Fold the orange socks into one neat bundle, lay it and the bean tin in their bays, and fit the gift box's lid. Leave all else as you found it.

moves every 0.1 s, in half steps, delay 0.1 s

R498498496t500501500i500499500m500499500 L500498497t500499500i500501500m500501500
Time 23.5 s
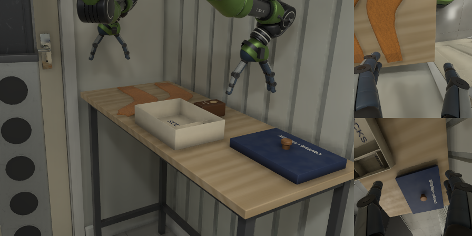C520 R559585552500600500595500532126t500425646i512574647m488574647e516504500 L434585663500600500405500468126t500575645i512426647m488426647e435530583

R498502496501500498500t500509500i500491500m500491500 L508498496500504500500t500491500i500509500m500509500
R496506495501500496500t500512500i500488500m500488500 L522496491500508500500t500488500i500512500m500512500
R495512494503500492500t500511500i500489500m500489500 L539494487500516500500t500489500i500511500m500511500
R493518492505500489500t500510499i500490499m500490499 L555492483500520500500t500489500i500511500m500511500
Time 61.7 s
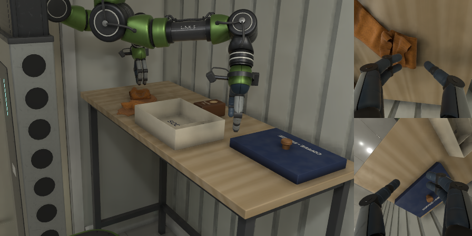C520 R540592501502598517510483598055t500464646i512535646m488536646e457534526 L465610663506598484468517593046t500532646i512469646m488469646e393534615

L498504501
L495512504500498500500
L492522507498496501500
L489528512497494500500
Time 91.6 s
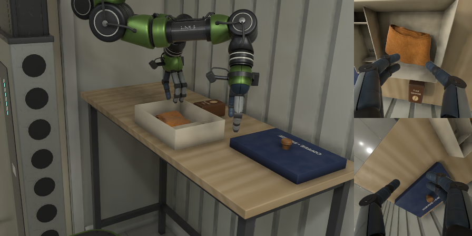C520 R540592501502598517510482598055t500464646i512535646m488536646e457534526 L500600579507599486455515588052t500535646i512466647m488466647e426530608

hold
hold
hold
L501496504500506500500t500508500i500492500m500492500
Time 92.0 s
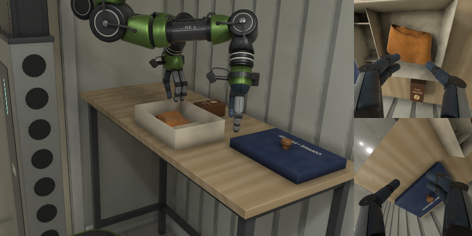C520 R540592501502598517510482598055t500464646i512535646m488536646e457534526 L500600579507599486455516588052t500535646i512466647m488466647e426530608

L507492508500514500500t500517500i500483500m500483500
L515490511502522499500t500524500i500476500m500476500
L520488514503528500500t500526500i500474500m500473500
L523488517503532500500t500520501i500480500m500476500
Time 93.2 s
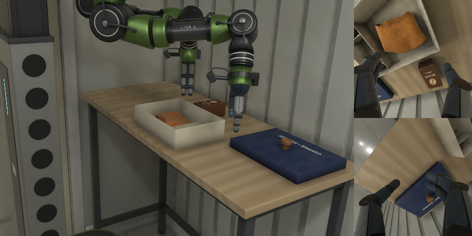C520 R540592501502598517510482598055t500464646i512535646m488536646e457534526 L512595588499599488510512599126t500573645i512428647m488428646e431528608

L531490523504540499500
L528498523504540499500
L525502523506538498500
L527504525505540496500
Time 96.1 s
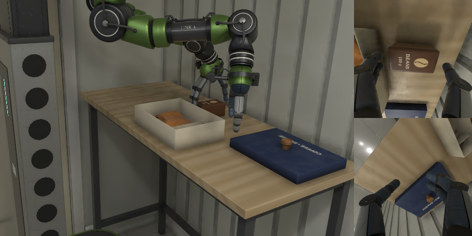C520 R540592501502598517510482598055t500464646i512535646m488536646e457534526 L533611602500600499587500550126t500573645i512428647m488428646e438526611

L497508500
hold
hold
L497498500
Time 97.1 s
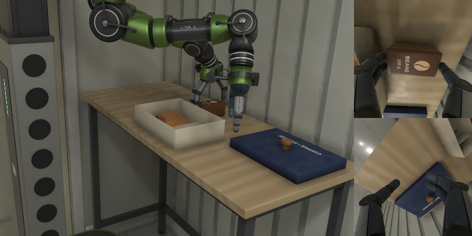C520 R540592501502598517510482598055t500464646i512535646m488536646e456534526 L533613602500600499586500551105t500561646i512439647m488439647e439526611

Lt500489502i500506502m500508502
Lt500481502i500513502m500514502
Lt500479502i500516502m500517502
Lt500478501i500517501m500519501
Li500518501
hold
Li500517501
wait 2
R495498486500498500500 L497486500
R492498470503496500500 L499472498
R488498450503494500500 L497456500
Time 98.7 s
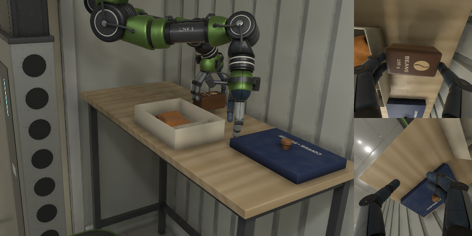C520 R538592488501598521505479598055t500464646i512535646m488536646e458534526 L533603602500600499586500551102t500559646i512440647m488440647e435527612

R489502427503492500500 L493456482
R487502424502492499500 L490460474
R483500422503492497500 L488462468
R484498427502492499500 L485466465
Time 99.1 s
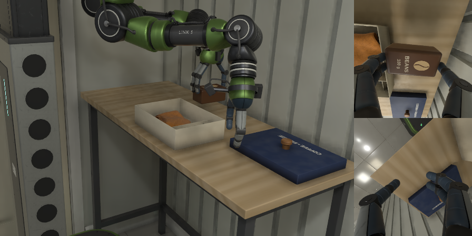C520 R536593475500597523500477597055t500464646i512535646m488536646e462534524 L532596598500600499586500551102t500559646i512440647m488440647e433528611

R487496437503492500500 L483472459
R492496451 L481480448
R495496464502496499500 L478488435
R495498476500496500500 L476496420500498500500
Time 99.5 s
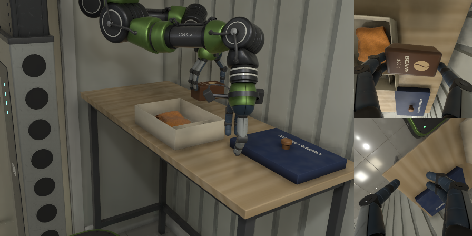C520 R535593467499597525497475597055t500464646i512535646m488536646e465534521 L529593591500600500586500551102t500559646i512440647m488440647e432528610

R496496480500496500500 L472500413
R497496481 L471500409
R497496481502498499500 L470498407
R496496483502498499500 L468498406
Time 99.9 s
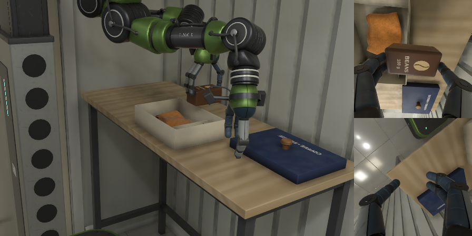C520 R535592463499597525495475597055t500464646i512535646m488536646e467533519 L525593575500600500586500551102t500559646i512440647m488440647e432527604

R494496484 L468498406
R494496487500498500500 L468498408
R495496488 L470498417500498500500
L476498430
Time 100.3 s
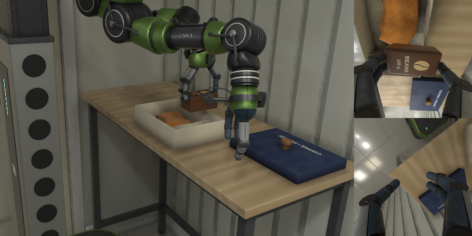C520 R534592460498597526494474596055t500464646i512535646m488536646e468533518 L520593559500600500586500552102t500559646i512440647m488440647e433526598

L483504444
L488506452
L489508457
L490508461
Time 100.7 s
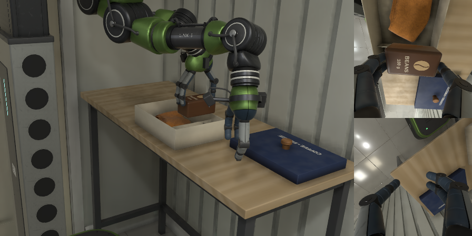C520 R534592460498597526494474596055t500464646i512535646m488536646e468533518 L518594551500600500585500552102t500559646i512440647m488440647e434524594

L491506463
L491506468
L492504475
L494502484
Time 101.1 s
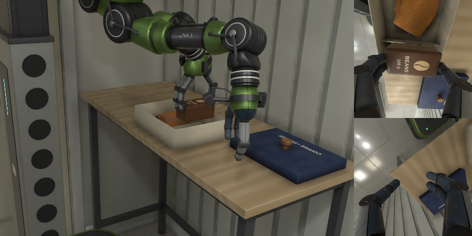C520 R534592460498597526494474596055t500464646i512535646m488536646e468533518 L516595544500600500585500552102t500559646i512440647m488440647e436522590

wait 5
R496498501
hold
hold
L497506500500498500500
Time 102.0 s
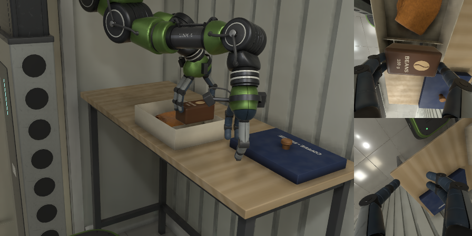C520 R534592460498597526494474596055t500464646i512535646m488536646e468533518 L516596543500600500585500552102t500559646i512440647m488440647e437522589

L496516498
L496524495
L496528495
L498528494
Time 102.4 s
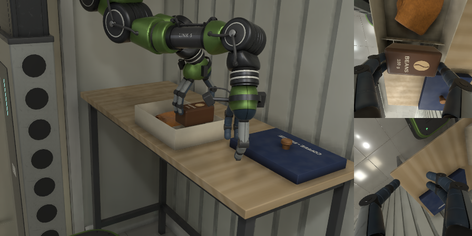C520 R534592460498597526494474596055t500464646i512535646m488536646e468533518 L516599543500600500585500553102t500559646i512440647m488440647e438521588

L497528497
L497526500
L497522503
L497518503
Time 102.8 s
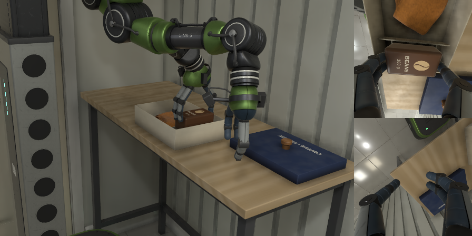C520 R534592460498597526494474596055t500464646i512535646m488536646e468533518 L516603542500600500585500553102t500559646i512440647m488440647e439519586

L498514501
L498508501
hold
hold
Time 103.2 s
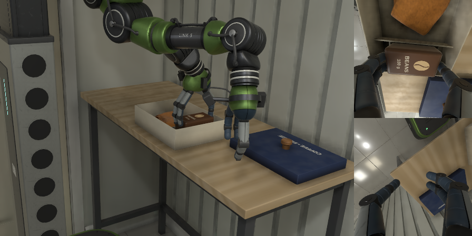C520 R534592460498597526494474596055t500464646i512535646m488536646e468533518 L516607542500600500585500553102t500559646i512440647m488440647e440518586

L497498500
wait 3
L496502501
L497506503
L497512503
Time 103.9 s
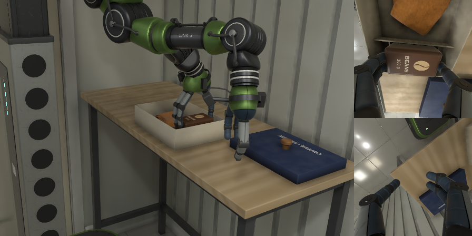C520 R534592460498597526494474596055t500464646i512535646m488536646e468533518 L516607542500600500585500553102t500559646i512440647m488440647e440518585

L498516501
L498518501
L497518500
L497518500
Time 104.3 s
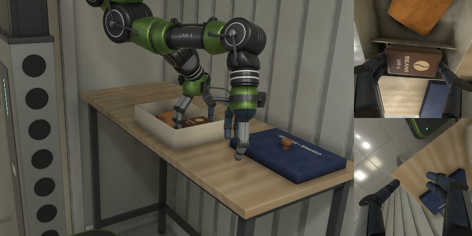C520 R534592460498597526494474596055t500464646i512535646m488536646e468533518 L516611543500600500585500553102t500559646i512440647m488440647e442517584

L497514500
hold
hold
hold
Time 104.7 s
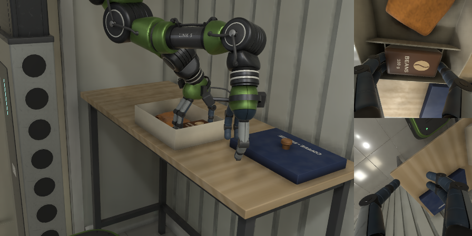C520 R534592460498597526494474596055t500464646i512535646m488536646e468533518 L516612542500600500585500553102t500559646i512440647m488440647e444515583

Lt500484501i500513501m500514501
Lt500495501i500504501m500505501
Lt500501500i500499500m500499500
Lt500502500i500498500m500498500
Lt500503500i500497500m500497500
Lt500504500i500496500m500496500
L497498500t500506500i500494500m500496500
Lt500506500i500496500
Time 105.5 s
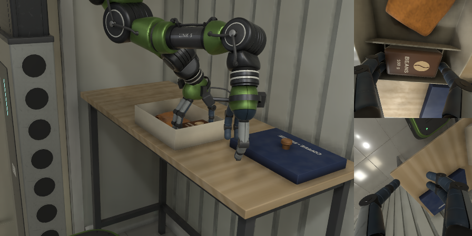C520 R534592460498597526494474596055t500464646i512535646m488536646e468533518 L516613542500600500585500553114t500565645i512434647m488434646e444515583

Lt500503500i500499500
L498490501i500502500
L497476503t500499500
L497460503i500501500
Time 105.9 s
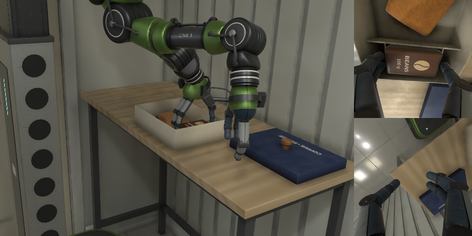C520 R534592460498597526494474596055t500464646i512535646m488536646e468533518 L517612542500600500585500553118t500568645i512433647m488433646e444515583

L497448503
L497442503
L497442503
R500498503500498500500 L489448512
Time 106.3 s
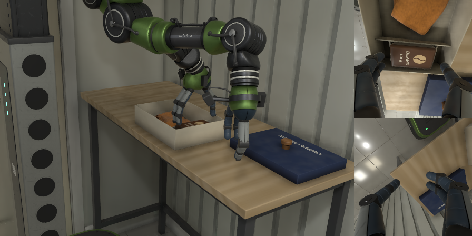C520 R534592460498597526494474596055t500464646i512535646m488536646e468533518 L516602543500600500585500553117t500568645i512434647m488433646e439520587

R505498506 L477458531
R511498512497496500500 L459468560
R514498517497496500500 L448476583
R516498521496494498500 L438480599
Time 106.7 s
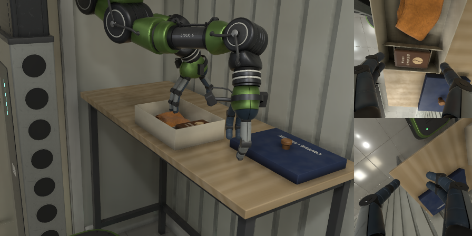C520 R536592461498597525492475597055t500464646i512535646m488536646e468533519 L512596550500600500585500553117t500568645i512434647m488433646e430526595

R518498524496492498500 L433482609
R526500530494492500500 L431488610
R535502541493490498500 L434498607
R545504551493486498500 L436504606
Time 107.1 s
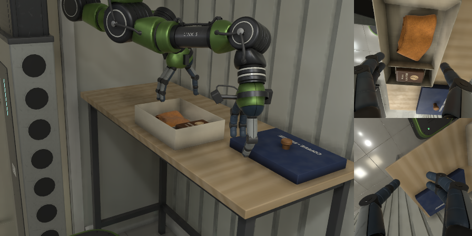C520 R540592466497598522488478597055t500464646i512535646m488536646e468533519 L501594569500600499585500553117t500568645i512434647m488433646e415532609

R553506560490484498500 L436506606
R556508568490482498500 L430504609
R557508572489482496500 L427506611
R557508575489480496500 L427508611
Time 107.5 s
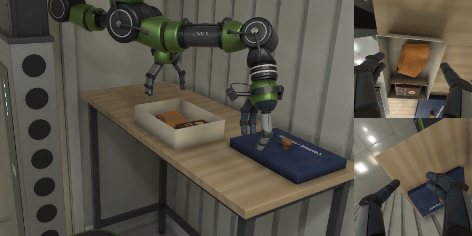C520 R549593475496599516479483596055t500464646i512535646m488536646e469533520 L492595584500600499585500553117t500568645i512434647m488433646e404534618

R559508576490480495500 L429512610
R561508579490482495500 L435516602
R562510581492482497500 L443524590
R564510582492482497500 L448530577
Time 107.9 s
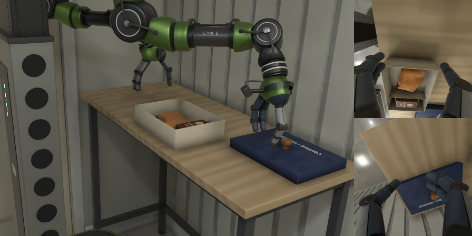C520 R559595488496599510468490594055t500464646i512535646m488536646e472533522 L480597603500600499585500553117t500568645i512434647m488433646e388533625

R565512584490482495500 L453536570
R562514584492482494500 L456538568
R559514583492482494500 L459540565
R551516580493484495500 L462536557
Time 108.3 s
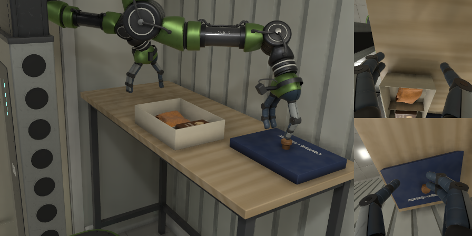C520 R572598503498600503457496590055t500464646i512535646m488536646e480532524 L472604616500600499585500553117t500568645i512434647m488433646e375530625

R545518573495486497500 L467532547
R533524559496488498500 L475522532
R524528543499490498500 L486512517
R516532528
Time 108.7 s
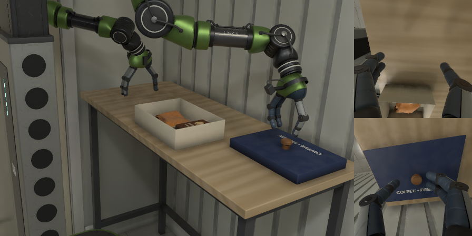C520 R579602514499600500450500587055t500464646i512535646m488536646e486530526 L468608623500600500585500553117t500568645i512434647m488433646e371529623

R511532519500496497500
R506526513 L497500500
hold
R500504503
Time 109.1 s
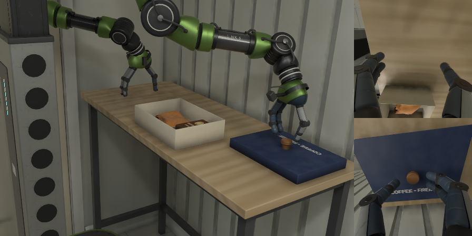C520 R580607517500600500449500586055t500464646i512535646m488536646e488530527 L468609623500600500585500553117t500568645i512434647m488433646e370529623

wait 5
R499498498
hold
hold
R499506498
R499512498
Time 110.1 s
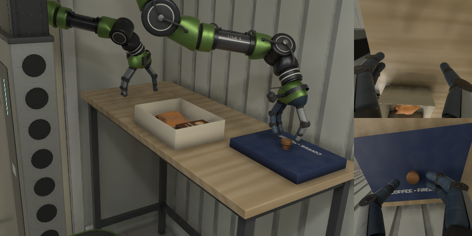C520 R581607517500600500449500586055t500464646i512535646m488536646e488529527 L468609623500600500585500553117t500568645i512434647m488433646e370529623

R499520498
R499524498500498500500
R498528501
R498530501
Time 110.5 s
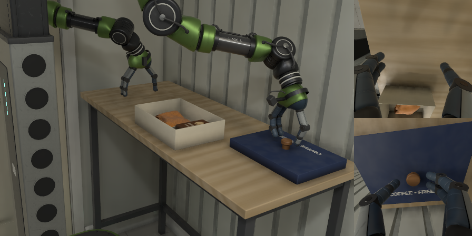C520 R581610516500600500448500586055t500464646i512535646m488536646e489529527 L468609623500600500585500553117t500568645i512434647m488433646e370529623

R498526501
R499520498
R499512498
hold
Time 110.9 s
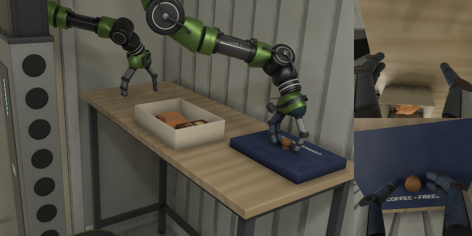C520 R581615516500600500448500585055t500464646i512535646m488536646e491528527 L468609623500600500585500553117t500568645i512434647m488433646e370529623

hold
Rt500499500
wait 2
Rt500508500i500492500m500492500
Rt500512500i500488500m500488500
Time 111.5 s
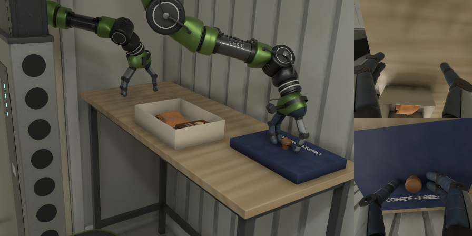C520 R581615516500600500448500585055t500464645i512536646m488536646e492528527 L468609623500600500585500553117t500568645i512434647m488433646e370529623

hold
Rt500512500i500488500m500488500
Rt500512500i500488500m500489500
Rt500512500i500489500m500489500
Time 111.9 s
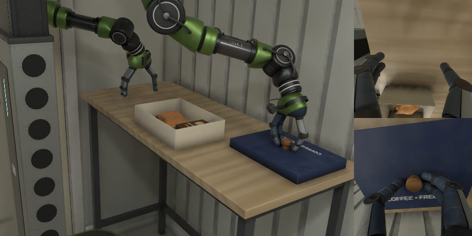C520 R582615516500600500448501585034t500473646i512524646m488524646e492528527 L468609623500600500585500553117t500568645i512434647m488433646e370529623

Rt500507500i500495500m500495500
Rt500506497i500496498m500497498
Rt500512494i500491496m500492496
R494504500t500517492i500488495m500488495
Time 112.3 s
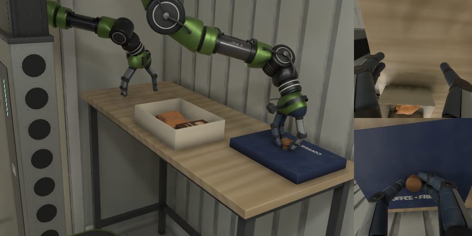C520 R581615516501600499448501585019t500481645i512517646m488517646e492528527 L468609623500600500585500553117t500568645i512434647m488433646e370529623

Rm500489496
R496498501t500516494i500488496m500488496
hold
hold
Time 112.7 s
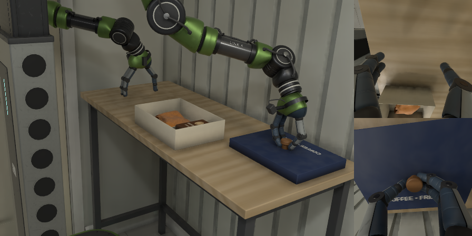C520 R581615516500600500448500585015t500483644i512516645m488515645e491528527 L468609623500600500585500553117t500568645i512434647m488433646e370529623

R497496500i500487496
hold
R499494498
R499490498
R498484501
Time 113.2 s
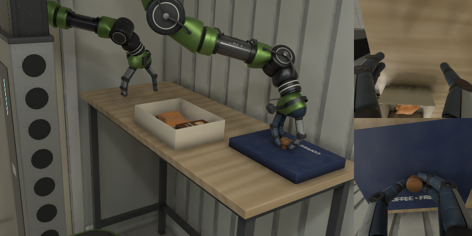C520 R581615516500600500448500585015t500484644i512516645m488515645e491528527 L468609623500600500585500553117t500568645i512434647m488433646e370529623

R497480500
R497476500
R497476500
R498480501
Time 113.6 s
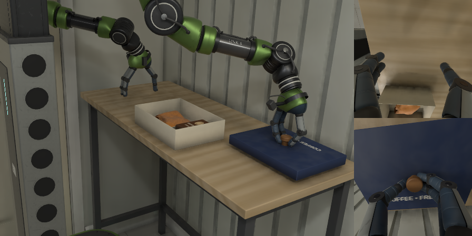C520 R581612516500600500448500585015t500484644i512516645m488515645e490529527 L468609623500600500585500553117t500568645i512434647m488433646e370529623

R498486501
hold
hold
R499498498
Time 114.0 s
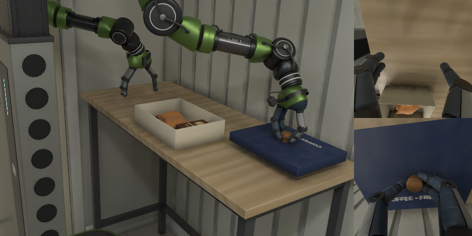C520 R581610517500600500448500585015t500484644i512516645m488515645e489529527 L468609623500600500585500553117t500568645i512434647m488433646e370529623

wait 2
R494486502
R491472505
R488458508
R487452509
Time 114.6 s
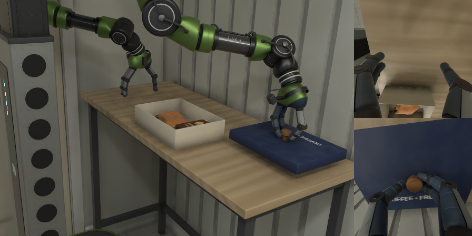C520 R581607517500600500448500585015t500484644i512516645m488515645e488529527 L468609623500600500585500553117t500568645i512434647m488433646e370529623

R485450510
R481452514
R464462523
R450470533
